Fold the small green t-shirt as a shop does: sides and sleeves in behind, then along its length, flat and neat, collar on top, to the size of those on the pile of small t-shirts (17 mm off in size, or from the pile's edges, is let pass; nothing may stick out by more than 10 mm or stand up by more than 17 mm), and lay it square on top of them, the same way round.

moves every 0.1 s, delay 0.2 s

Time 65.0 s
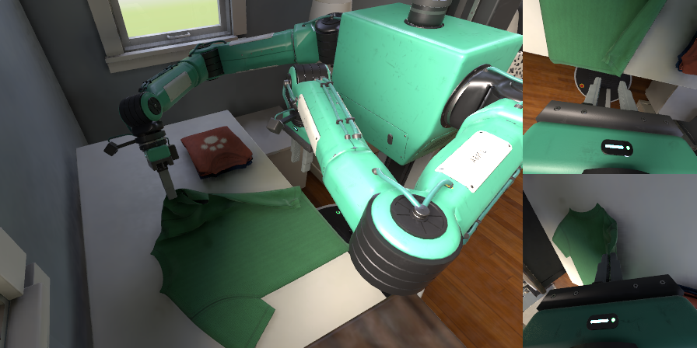C542 R445637379526585455457552574004e458596493 L524622393500600500450501586034e543574303

R496506507498500499500
R497505506498500499500
R498504506
R498504505499500499500
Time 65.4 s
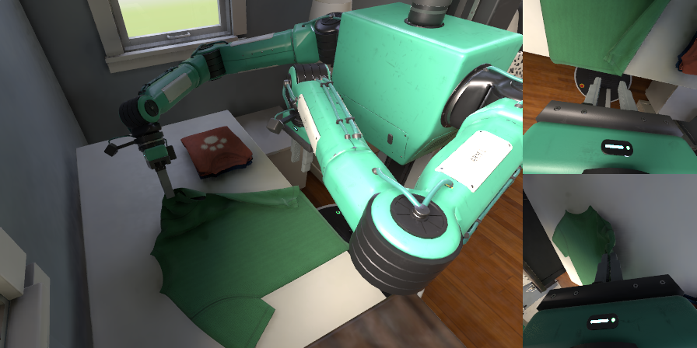C542 R442640382528583452458556572004e459598496 L524622393500600499450501586034e543573303

R499502502499500500500
hold
hold
hold
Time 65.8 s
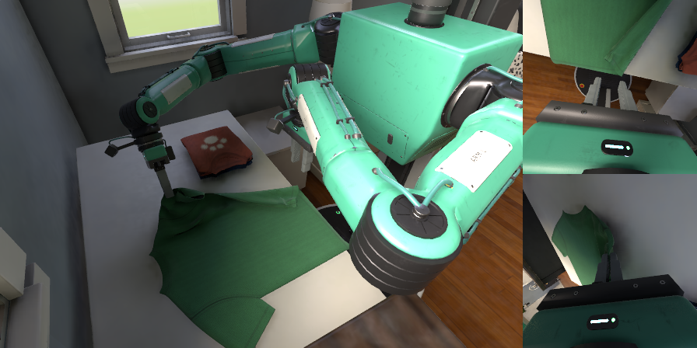C542 R441642384529582450459558571004e459599498 L524622393500600500450501586034e543573303

hold
hold
R502499499
hold
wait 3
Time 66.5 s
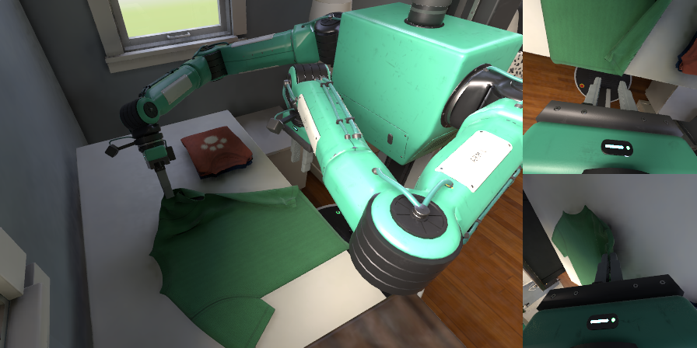C542 R441642384529582450459558571004e459599498 L524622393500600500450501586034e543573303

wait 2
R503498498501500500500
R504497496
R505496494502500501500
R505496494503500502500
R506496492503500502500
R507496491503500502500
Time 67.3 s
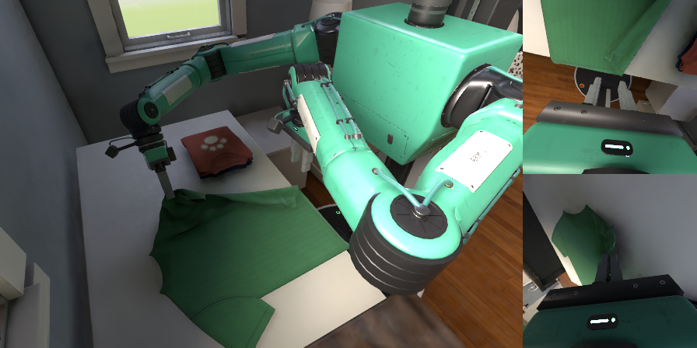C542 R443641382528583452458555572004e459598495 L524622393500600499450501586034e543573303

R508496491503500502500
R508496490503500502500
R509496489504500502500 L501499500
R509497488505500503500
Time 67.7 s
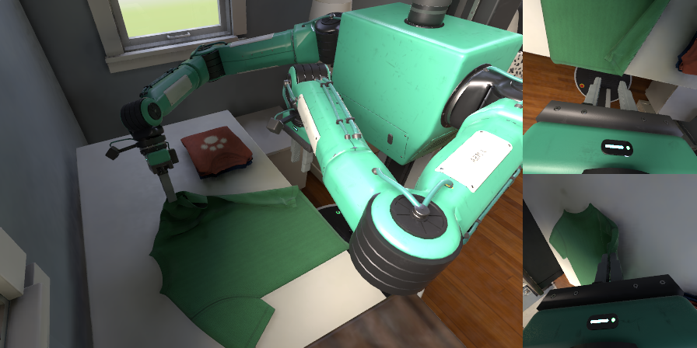C542 R445640378526586456457551575004e457597490 L524622393500600500450501586034e543573303

R509498488505500503500
R510499488504500503500
R510501488505500503500e498494481
R510501487505500503500e498493479
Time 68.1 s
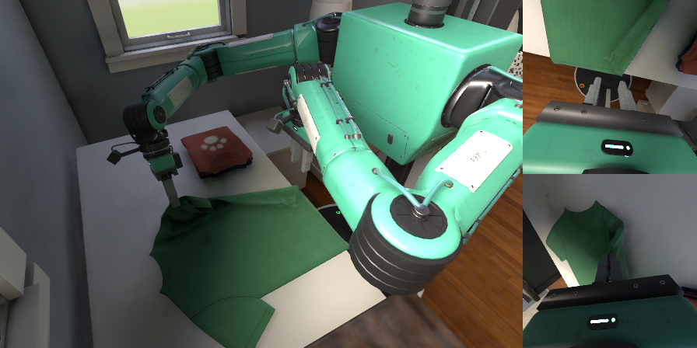C542 R448639373523590462455545577004e457595485 L524622393500600500450501586034e543573303

R509502487505500503500
R509504488506500504500
R508505489506500504500
R508506490505500504500
